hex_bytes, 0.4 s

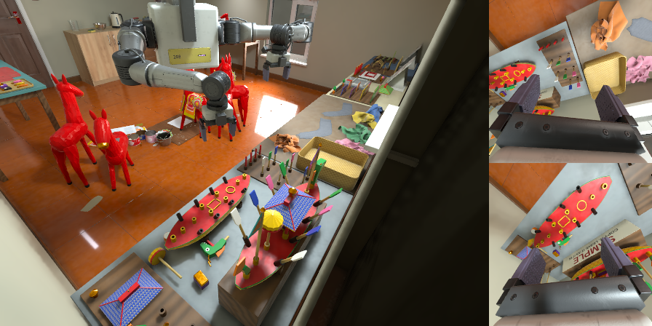R -75 432 715, 0 100 0, 92 0 39, 94. L 161 343 1097, 0 100 0, 92 0 39, 94. Base. Camera 1552, 3 62 79, 100 -4 0

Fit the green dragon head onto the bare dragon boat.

80080080080080080000080080080080080080000094D8CB63B
